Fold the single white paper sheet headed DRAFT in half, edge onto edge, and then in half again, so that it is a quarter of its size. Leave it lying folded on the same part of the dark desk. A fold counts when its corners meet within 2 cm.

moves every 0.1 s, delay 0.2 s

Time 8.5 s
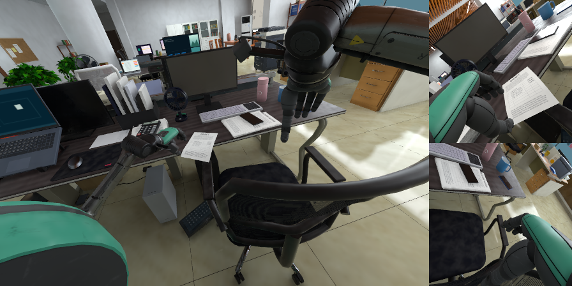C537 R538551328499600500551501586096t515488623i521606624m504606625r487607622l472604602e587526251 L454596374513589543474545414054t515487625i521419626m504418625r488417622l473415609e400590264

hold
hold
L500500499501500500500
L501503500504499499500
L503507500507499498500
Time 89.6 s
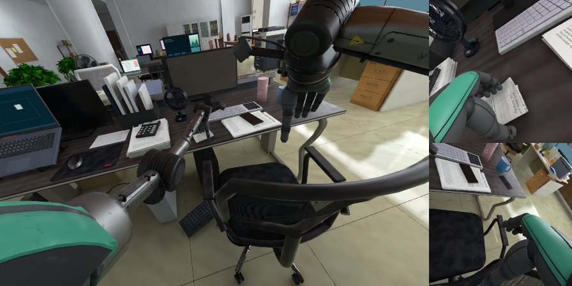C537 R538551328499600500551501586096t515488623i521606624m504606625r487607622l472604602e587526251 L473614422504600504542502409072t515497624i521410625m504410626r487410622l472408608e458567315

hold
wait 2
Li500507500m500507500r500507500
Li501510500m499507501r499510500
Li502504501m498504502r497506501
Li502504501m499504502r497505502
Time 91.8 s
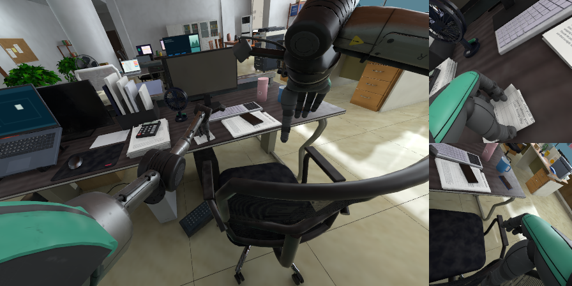C537 R538551328499600500551501586096t515488623i521606624m504606625r487607622l472604602e587526252 L473613423503600505542503409048t515497624i521440627m503428628r488444622l472408608e458567316

Lm501507499
Lm501507499
Lm500507499
Lm500506499
Lm500506499
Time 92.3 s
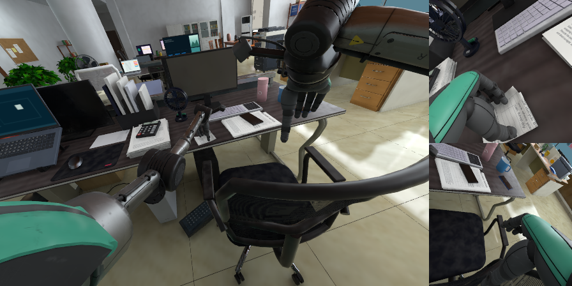C537 R538551328499600500551501586096t515488623i521606624m504606625r487607622l472604602e587526251 L473614423503600504542503409043t515498624i521444625m504436627r488444622l472408608e458567316

Lm500507499
hold
hold
hold
hold
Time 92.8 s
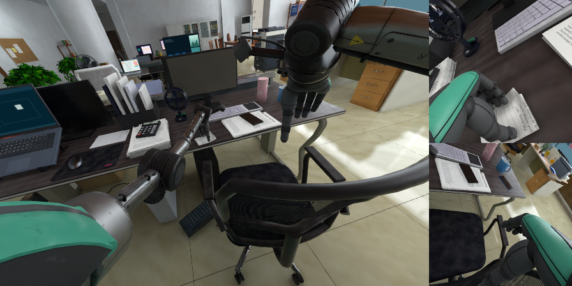C537 R538551328499600500551501586096t515488623i521606624m504606625r487607622l472604602e587526251 L473614423503600504542502409041t515499624i521445625m504442626r488444622l472408608e458567316

Lt501490500
hold
hold
hold
hold
hold
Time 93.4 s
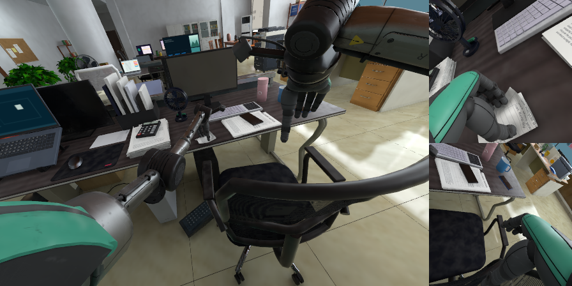C537 R538551328499600500551501586096t515488623i521606624m504606625r487607622l472604602e587526251 L473614422503600504542502409036t516495624i521445625m504442626r488444622l472408608e458567316

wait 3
L500501499
L500499499
L500498500
L500497500
L500497500
hold
hold
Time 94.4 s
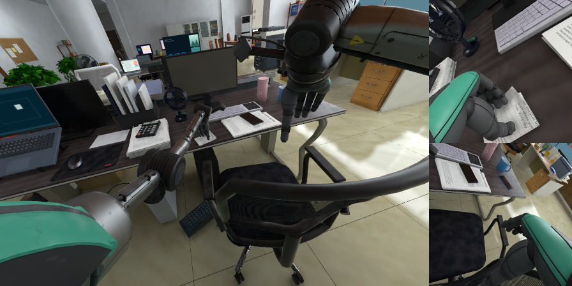C537 R538551328499600500551501586096t515488623i521606624m504606625r487607622l472604602e587526251 L473613422504600504542502409030t516490624i521445625m504444626r488444622l472408608e458567315

hold
L500495500t499490500i500483500m500483499r499483500l502515501
L500490499t499495500i500477500m500477500r499478500l501511501
L502485499t499503500i499479501m500475500r499475500l500499499
L505483497500499500500t500512500i500479500m500483500r500484500l500492500
L510484495500498500500t500512500m500487500r501486500l501493500
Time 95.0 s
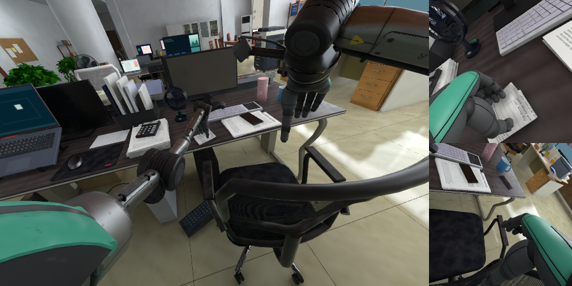C537 R538551328499600500551501586096t515488623i521606624m504606625r487607622l472604602e587526251 L474609422504600504542502409047t515485624i521424625m504423626r487423622l473418609e458567316

L515487492500498500500l501498500
L517489491500497500500t500503500i500497500l500497499
L517490491
L513492493500498500500
L510494495500498500500
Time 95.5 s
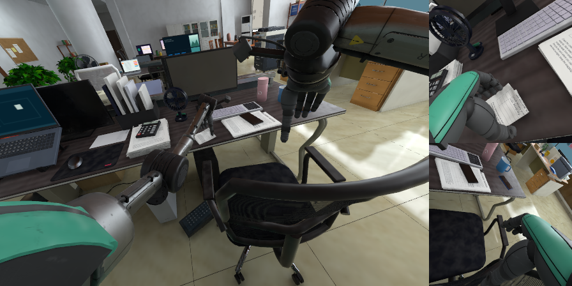C537 R538551328499600500551501586096t515488623i521606624m504606625r487607622l472604602e587526251 L481602418503600504546502411072t515497624i521410625m504410626r488409622l473409608e461568315

hold
hold
hold
hold
L498503503499502501500
L496508506499503502500
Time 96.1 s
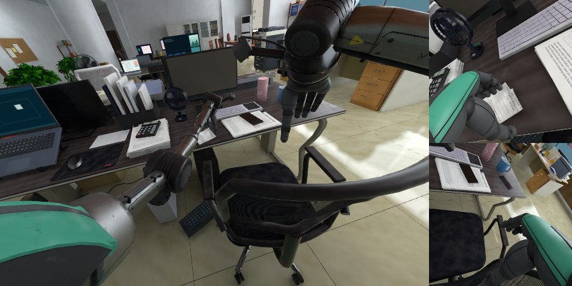C537 R538551328499600500551501586096t515488623i521606624m504606625r487607622l472604602e587526251 L483601417503600504548502412072t515497624i521410626m504410626r488409622l473408608e462568314

L494513510499504502500
L493518511499505502500
L494519509500504501500
L496519505500502501500
L498516503
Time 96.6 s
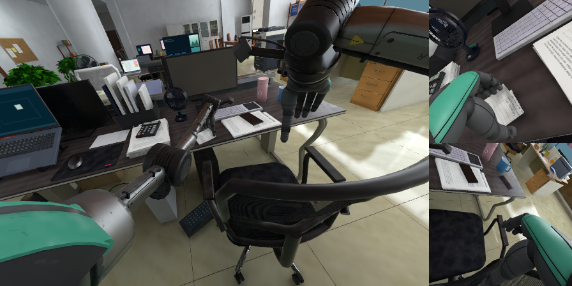C537 R538551328499600500551501586096t515488623i521606624m504606625r487607622l472604602e587526251 L481607421500600502542502409072t515497624i521410626m504410626r488409622l473408608e463562317

L500512501
L500508500
L500505500
hold
L500502500
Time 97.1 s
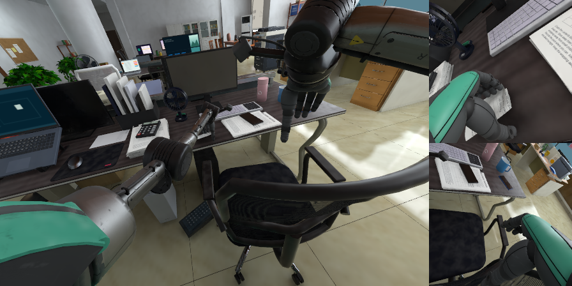C537 R538551328499600500551501586096t515488623i521606624m504606625r487607622l472604602e587526251 L480614422500600502541502409072t515497624i521410626m504410626r488409622l473408608e464559317

hold
Lm501499500
Lt500496500i500502500m501503500r500502500l500503501
L500502498t500491500i500508500m500508500r500507500l500508501
L501502497t500487500i500511500m500512500r500511500l500511501
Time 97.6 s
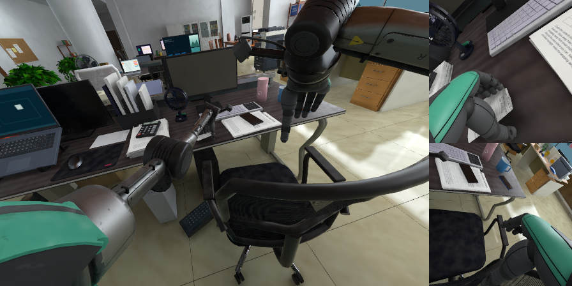C537 R538551328499600500551501586096t515488623i521606624m504606625r487607622l472604602e587526251 L480614423500600502541502409073t515498624i521410626m504410625r488409622l473409608e464559318

L501502497t501496500i500501500m499500500r500506500l500504500
L500502497t501492500i500502500m500501500r500505499l500503500
L500502496t501488499i500505499m500502499r500504499l500503500
L501502496t501487499m500505499
L501502497t501488499i500506499m500505499r500504500l500503500
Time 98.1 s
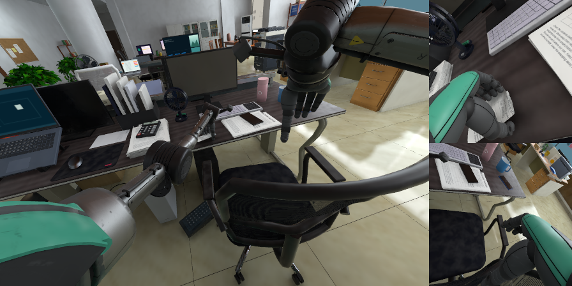C537 R538551328499600500551501586096t515488623i521606624m504606625r487607622l472604602e587526251 L481614421500600502541502409054t515487624i521419625m504418625r488420621l473419609e463563316

L501502497t501491499i500506500m500505500r500505500l500504500
Lm500505500r500505500l500505500
L500502498t500498500i500503500r500504500
L500502498r500504500l500504500
Lt499501501i500501500m500503500
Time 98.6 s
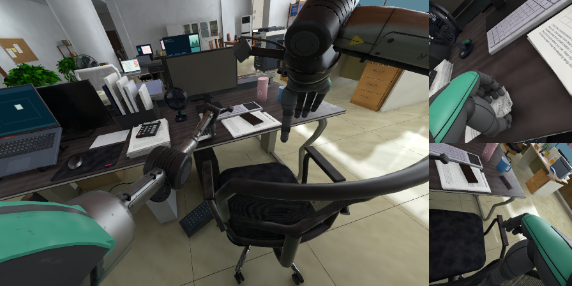C537 R538551328499600500551501586096t515488623i521606624m504606625r487607622l472604602e587526251 L481614420500600503541502409036t516476623i521426625m504423625r488427621l472425609e462566315

Lt499502501
Lr500502500l500501500
Ll500501500
L500502498t499502500
Ll500501500
hold
Lt500502500m500502500
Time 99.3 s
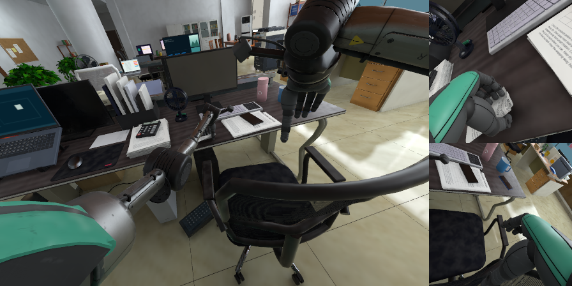C537 R538551328499600500551501586096t515488623i521606624m504606625r487607622l472604602e587526251 L481614420500600503541502409037t515477624i521426625m504425625r488431621l472429609e462567315

Lr500499500l500499500
L500502498i500499500m500501500r500496500l500496500
Lt500502500r500495500l500494500
L500502498t500501501r500496500
Lt500502501
Lm500502500
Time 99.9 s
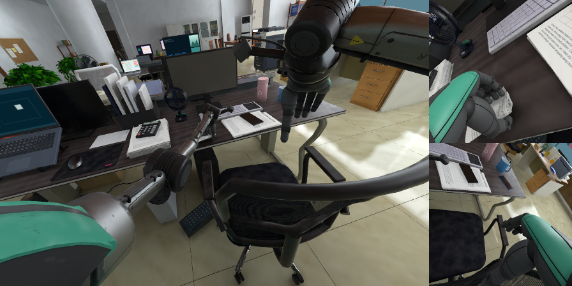C537 R538551328499600500551501586096t515488623i521606624m504606625r487607622l472604602e587526251 L481614419500600503541502409040t515480624i521426625m504424625r488426621l472424610e462567315

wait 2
Lt499502501m500503500
L500502498t499500500i500499500m500501500r500503500l500503500
L501502497t500495499i500502500m500502499r500504500l500505500
Lt500490498i500504500m500503499r500504500
L501502498t501489498i500506500m500504499
L500502498r500502500
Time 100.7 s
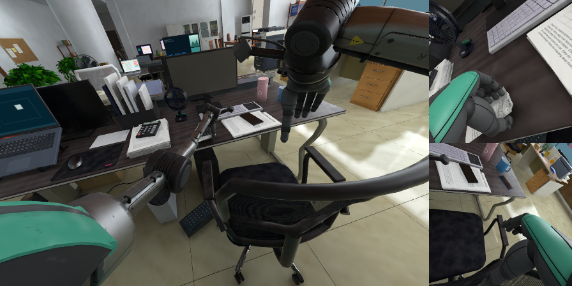C537 R538551328499600500551501586096t515488623i521606624m504606625r487607622l472604602e587526251 L482614419500600502541502409038t515478624i521426625m504425625r488429621l472427610e462568314

Lt500494499i500504499m500504500r500502500l500502500
Lt500499500i500502500r500503500l500503500
Lt499502501l500503500
Lr500503500l500503500
Lt500503501m500501500
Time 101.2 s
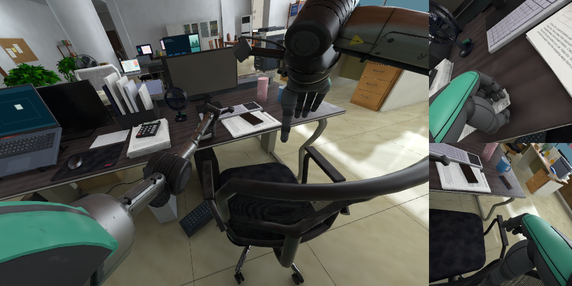C537 R538551328499600500551501586096t515488623i521606624m504606625r487607622l472604602e587526251 L482614418500600503541502409023t516468622i521432625m504429625r488432621l472430610e462569314

Lt500503501i500499500
L500501499t500504501i500497501m500499501r499499501l500499500
L500500499t499513501i500490501m500492501r499489501l500489501
L500499499t499522501i500482501m500483501r500483501l500481500
L500498499t500523501i500482500m500483500r500480500l501481499
L500495499t500519499m500487499r500484499
L500490500t500509499r500491499
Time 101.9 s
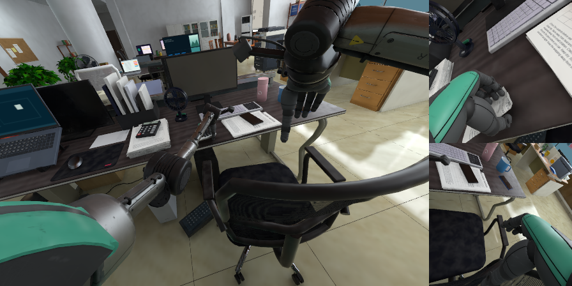C537 R538551328499600500551501586096t515488623i521606624m504606625r487607622l472604602e587526251 L482614418500600502541502409053t515486625i521418626m504418626r487421623l472418610e462569314

L499483499t500502500m500498500l500497499
L497477498
L492475494501499499500e489505499
L486476490501497498500e483511497
L483481487500496498500
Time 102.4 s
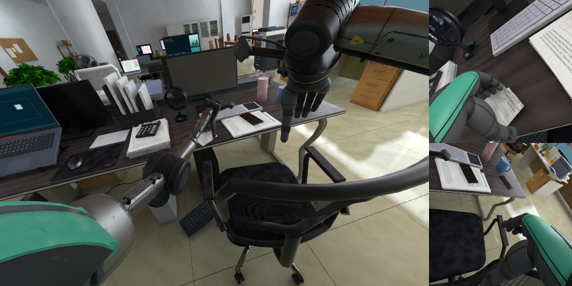C537 R538551328499600500551501586096t515488623i521606624m504606625r487607622l472604602e587526251 L481606417500600502541502409073t515497625i521410626m504409625r487409622l472408608e459570314

L486487489500497499500
L491491493
hold
L499499499
hold
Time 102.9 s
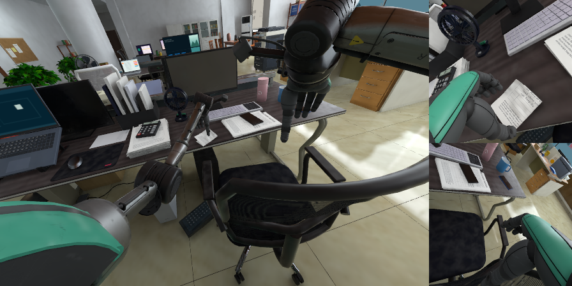C537 R538551328499600500551501586096t515488623i521606624m504606625r487607622l472604602e587526251 L475599412502600504545502411072t515497625i521410626m504409625r487409622l472408608e454575312

hold
L501502500500499500500t500496500i500504500m500505500r500506500l500505501
L503504501499497500500t500490500i500510500m500511500r500511500l500511501
L506506502499496500500t500490500i500511500m500511500r500510500l500506500
L507508503499495500500t500492500i500504500m500505500r500505500l500504500
L508510503499495500500t500497500i500503500m500503500r500502500l500502500
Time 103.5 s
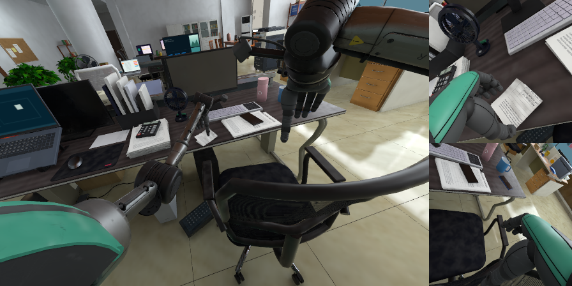C537 R538551328499600500551501586096t515488623i521606624m504606625r487607622l472604602e587526251 L476600413502600503548501412059t515491625i521417626m504417626r487417622l472416610e456573313

L507510503499495501500t500502500i500501500m500501500
L508509504499495501500t500498499i500504499m500503499
L508509503498495501500t500499500i500501500m500501500
L507510503498495501500t500497500i500502500m500501500
L507510503499495500500t500499500i500499500m500499500
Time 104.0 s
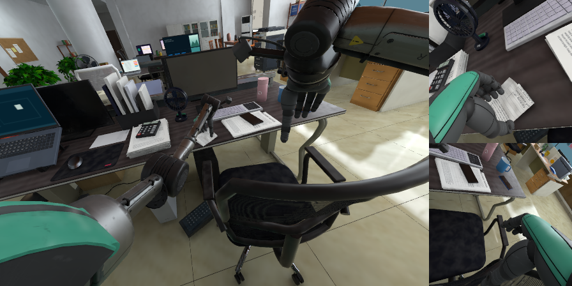C537 R538551328499600500551501586096t515488623i521606624m504606625r487607622l472604602e587526251 L479605415501600500555500417049t515486624i521423625m504422625r487421622l472419609e462567315

L504511502
L502512502500498500500
L500512501
L499510501
L498508501
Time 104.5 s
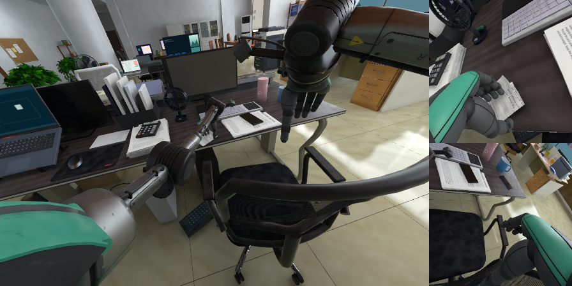C537 R538551328499600500551501586096t515488623i521606624m504606625r487607622l472604602e587526251 L482611416500600499561499421048t515484624i521422625m504421625r487421622l472419609e466561316

L499505501
L499502500500503500500
L498501500500507500500
L496501501500511500500
L496501501500514500500i500499500
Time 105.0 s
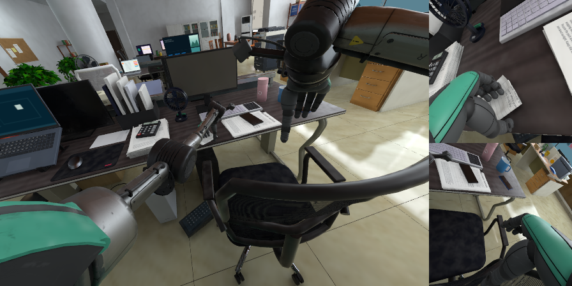C537 R538551328499600500551501586096t515488623i521606624m504606625r487607622l472604602e587526251 L481614416500600499558499419048t515484624i521422625m504422625r487421622l472419609e465563316

L496501501501515501500
L495501500502515501500
L496501500502512501500i500499501
L497501500501508500500
L499501500500504500500
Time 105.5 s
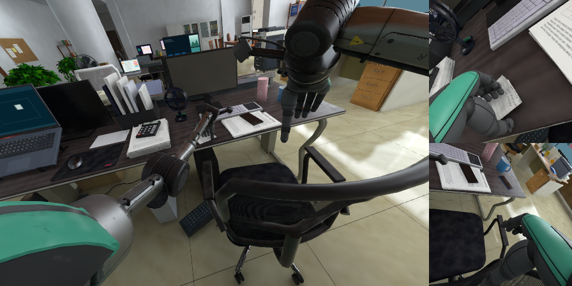C537 R538551328499600500551501586096t515488623i521606624m504606625r487607622l472604602e587526251 L479614417499600501537502407048t516485624i521422625m504422625r487421622l472419609e458572313

L499501500500502500500t499500500
hold
hold
L500502499t499497500i500504499m500502500r500503500l500502500
L501502497t499495500i500506499m500505500r500505500l500505500
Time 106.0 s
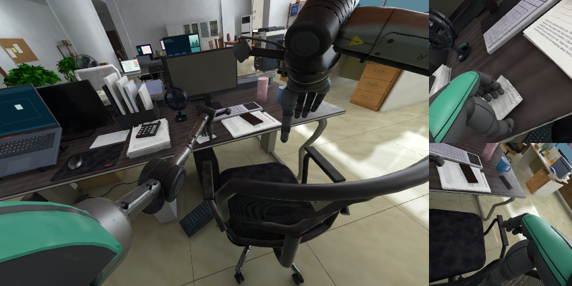C537 R538551328499600500551501586096t515488623i521606624m504606625r487607622l472604602e587526251 L479614417499600502531502405048t516485624i521421626m504421625r487421622l472419609e457573313

L501502497r500505500
L501502497t499500500i500500501m500501500r500504500l500504500
Lt500496499i500502500m501500500r500505500l500505500
L500502498t500491499i500505500m500501500r500505500l500505500
L500501498t500489499i500507499m500503500
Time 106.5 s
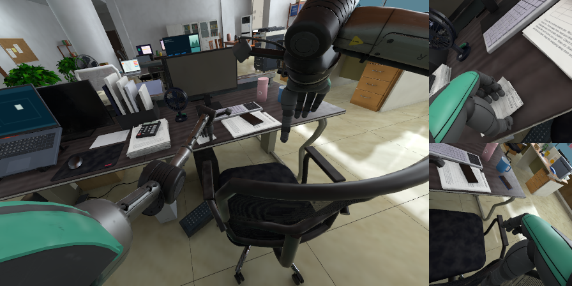C537 R538551328499600500551501586096t515488623i521606624m504606625r487607622l472604602e587526251 L479614416499600502531502405040t516480624i521426626m504425625r487427622l472426609e456574312

Lt500490499m500503500r500502500l500502500
Li500505499m500504500r500503500l500503500
L500501500t500497500r500504500l500504500
Lt500499500i500502500r500504500
Lt500501500
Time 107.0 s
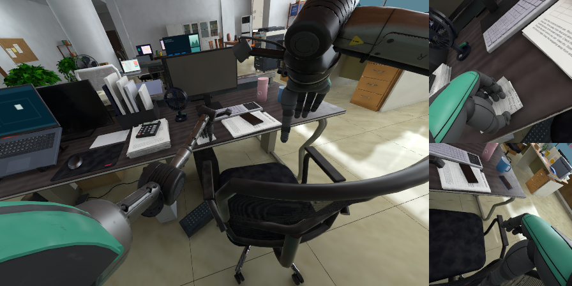C537 R538551328499600500551501586096t515488623i521606624m504606625r487607622l472604602e587526251 L479614415499600502531502405025t515471623i521433625m504429625r487433622l472431609e456575312

L500501499499500499500t500503500i500498500m500499500r500498500l500499500
L501500497t500507500i500494500m500496500r500493500l500493500
Lt500509501i500492501m500495501r500490500l500490500
Li500493501m500496501r500492500
L500502500501500500500t500504501i500494501m500497501
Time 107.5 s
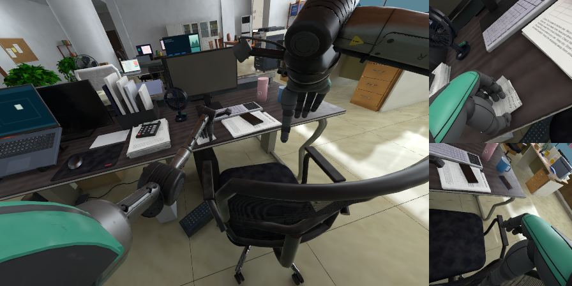C537 R538551328499600500551501586096t515488623i521606624m504606625r487607622l472604602e587526251 L479614415499600501531501405035t515477624i521429625m504427625r487429622l472427609e456576311

L500503499503500500500m500497500r500498500
Lt500501500i500497500
hold
L500504500500500501500t500502500i500501500m500501500
Lt500502500
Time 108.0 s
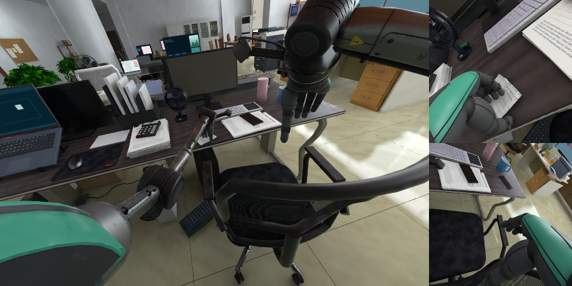C537 R538551328499600500551501586096t515488623i521606624m504606625r487607622l472604602e587526252 L480614415500600504531504405042t515480624i521423626m504423625r487424622l472423609e455577311

Lt500502500
hold
Lt500499501i500504500m500504500r500504500l501503500
L499503501t500497501i500506500m500505500r500505500l501505500
L499503502i500506500m500506500r500505500
L499504502501500501500t500495500i500504500r500504500l500504500
Lt500495499i500503499m500501499r500506500l500505500
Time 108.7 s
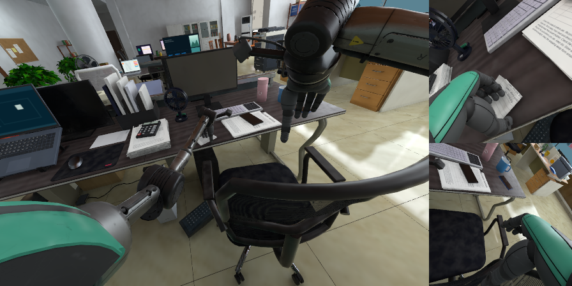C537 R538551328499600500551501586096t515488623i521606624m504606625r487607622l472604602e587526251 L480614415499600504531504405037t515481625i521428626m504428626r487428622l473426609e456577311

L499504500t501489498i500505499m500502499r500507500l500507500
L500504499501500501500t501484497i500507498m500503499
L500504499t501484497i500507499
L500503499t501491498i500504499m500502500
L500502499501500500500t500497500m500502500r500502500l500502500
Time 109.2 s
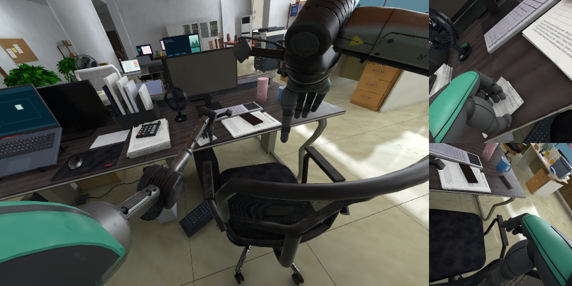C537 R538551328499600500551501586096t515488623i521606624m504606625r487607622l472604602e587526252 L480614415498600505531505405021t515471623i521436624m504433624r487436622l473434609e455578310

Lt500502501r500503500l500503500
Lt500503501i500499501m500502500
Lt500504501r500502500l500502500
L500501500t500505501i500498501
L500497500t500512502i500492501m500493501r500492501l499492502
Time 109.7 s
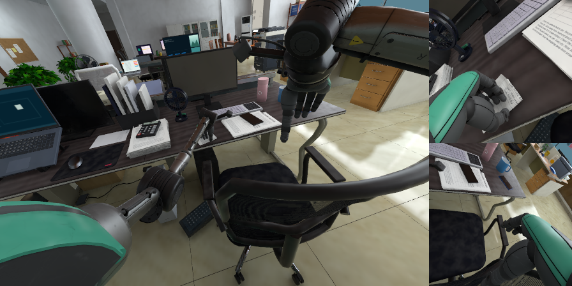C537 R538551328499600500551501586096t515488623i521606624m504606625r487607622l472604602e587526251 L480614414499600506531506405015t516466622i521438625m504435625r487440622l473438609e455578310

L500491500500499500500t499523502i500480501m500483501r500481501l498479502
L499482501t499526501i500475500m500478500r500476500l500476499
L498476502499498500500t500519500i500480500m500483500l501482497
L497475503498496499500m500490500r500488499l502490497
L497477503498495499500r500492499
L497482503498496499500l500494498
